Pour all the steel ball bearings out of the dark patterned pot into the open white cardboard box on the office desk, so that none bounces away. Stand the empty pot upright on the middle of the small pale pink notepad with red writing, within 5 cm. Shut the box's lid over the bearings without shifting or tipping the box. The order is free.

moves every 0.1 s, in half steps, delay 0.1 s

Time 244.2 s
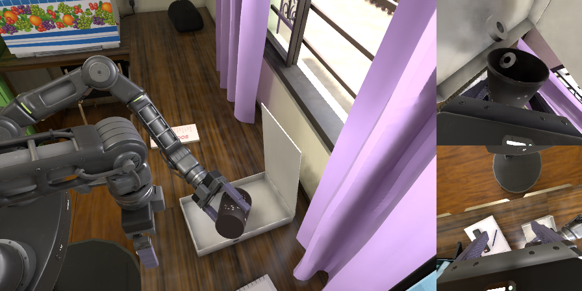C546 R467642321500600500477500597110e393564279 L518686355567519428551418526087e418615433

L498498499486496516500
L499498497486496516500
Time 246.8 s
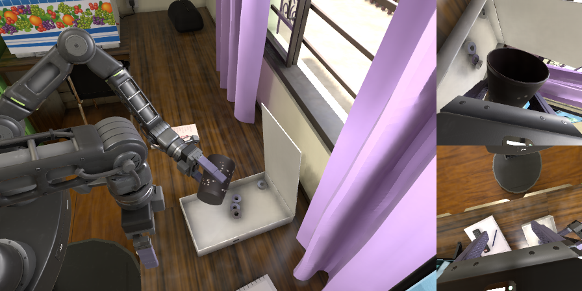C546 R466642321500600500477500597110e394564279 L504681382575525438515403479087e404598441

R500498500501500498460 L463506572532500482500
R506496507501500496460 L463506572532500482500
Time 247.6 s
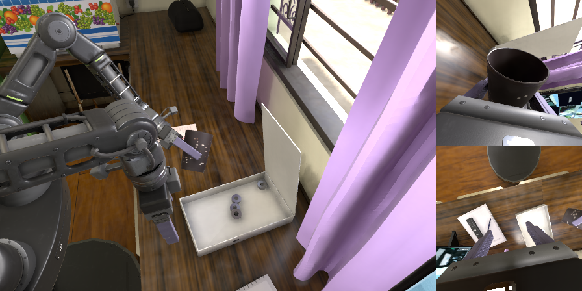C546 R479638331512599503476500597082e399564282 L488684415581532451491424435087e390590446

R579474568508496473460 L460506573533502487500
R581474568508496473460 L462506573533502487500
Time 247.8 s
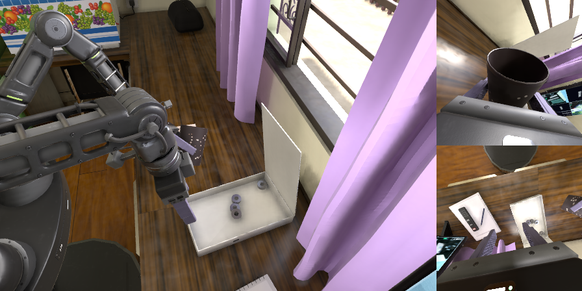C546 R488636339521598505474500596064e403565285 L484685423583534455487433426087e387589448

R581474568508496473460 L462508573535504487500
R581474568509496471460 L461506575534504489500
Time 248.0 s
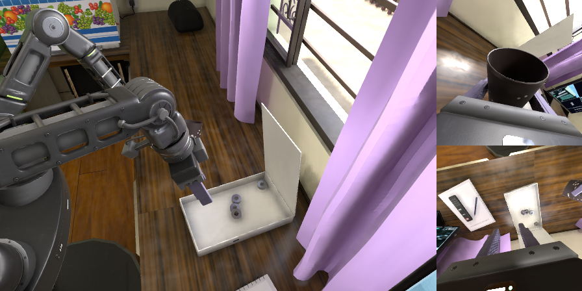C546 R497633346530595508472500596046e408567288 L480686431584535458483444419087e384588449

R579472568510496472460 L461506575533504491500
R579472568510496474500 L461506575533504491500
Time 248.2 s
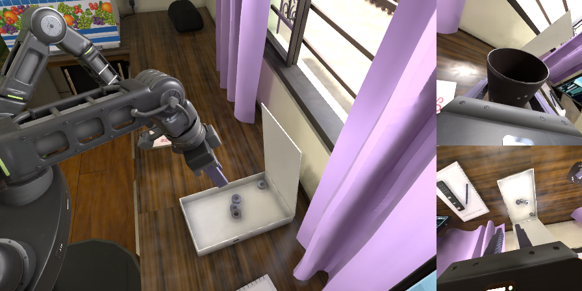C546 R506631354539591512471500596028e412568292 L475687440585537462480456413087e382587450

R582472567508496473500 L461506575534504489500
R582472567509496471500 L460506575535504492500
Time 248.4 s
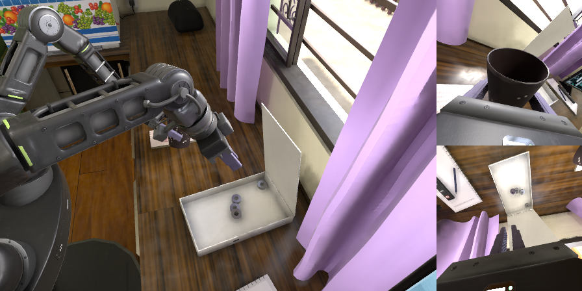C546 R514628362547587515470500595010e416570296 L471688448586538465477469408087e379587450

R579472568510496472500 L460506575534504494500
R579470568510496472500 L464508570533506493500
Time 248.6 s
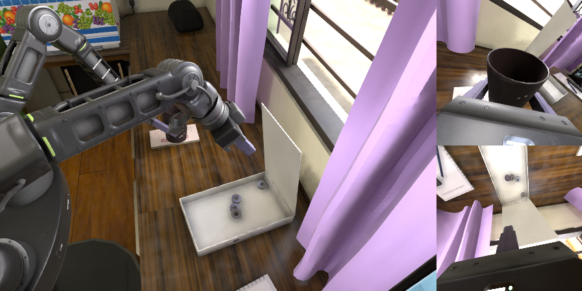C546 R524625369555581518468500595000e420573300 L467689457586540469474482405087e377587451

R580470566510496472500 L469516561528506493500
R580470566510496474500 L480532537518502496500
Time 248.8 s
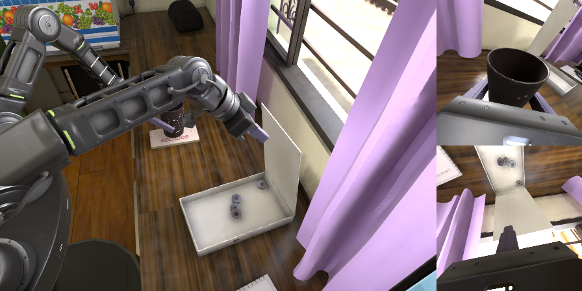C546 R532622377562575522467500594000e424576306 L463690465587541472472494404087e376588453

R580474566510496474500 L490544515
R575498557508496477500 L497538501
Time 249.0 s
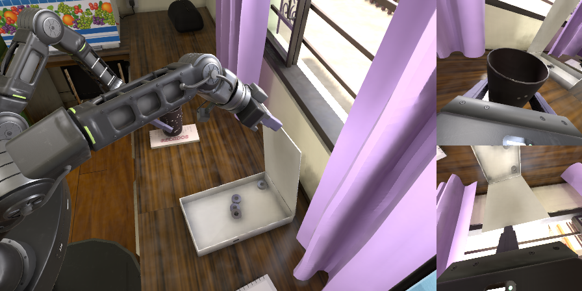C546 R541619385568569525465500594000e428581312 L461695468587542474471500404087e376590455

R567522544506498483500 L499524497
R549532524 L499516497
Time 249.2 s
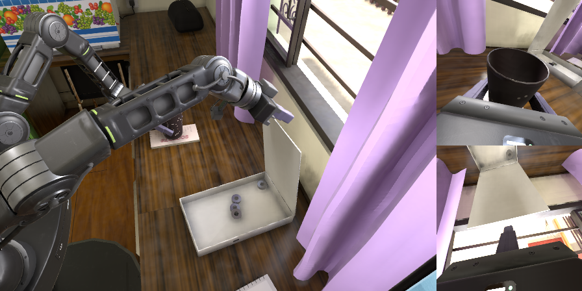C546 R549620391572563528464500593000e433587318 L461699468587542474471500404087e378594457

R528532510502500494500 L499512497
R513520500 L497504497
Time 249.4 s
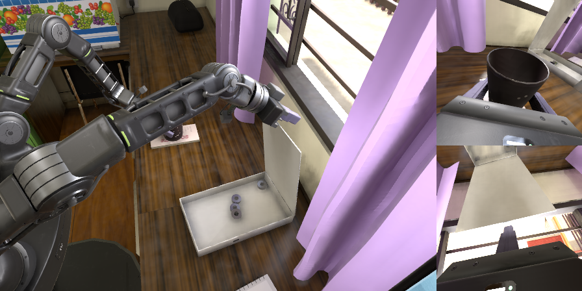C546 R554624393574561528464500593000e436593323 L461701468587542474471500404087e378595458

R503506499 L497500497
hold
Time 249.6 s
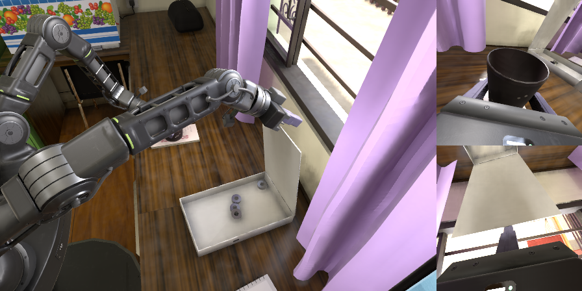C546 R555626394574561528464500593000e437594324 L461701468587542474472500404087e378596458

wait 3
R498498495
R496496494
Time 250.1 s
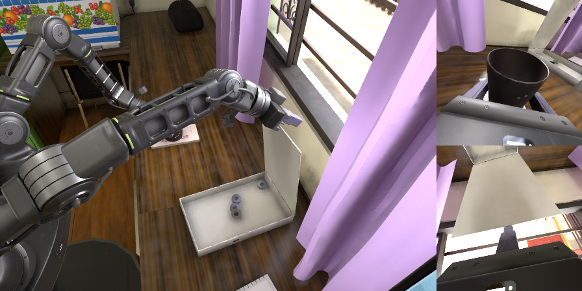C546 R555626394574560528464500593000e437595324 L461701468587542474471500404087e378596458

hold
hold
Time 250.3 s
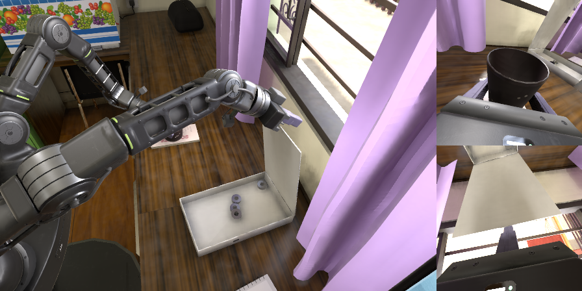C546 R555626393575560528464500593000e436594323 L461701468587542474471500404087e378596458

hold
L499498497
R499498497
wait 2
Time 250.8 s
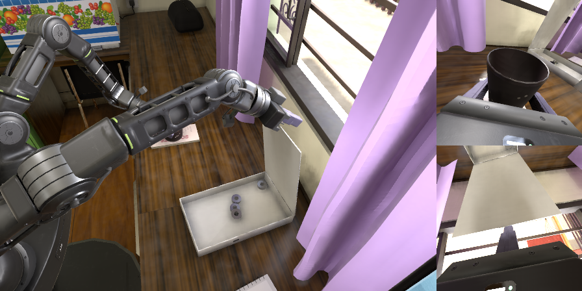C546 R555626393574560528464500593000e436594323 L461701468587542474471500404087e378596458

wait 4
R481502489 L499498497500500500523
R462506482
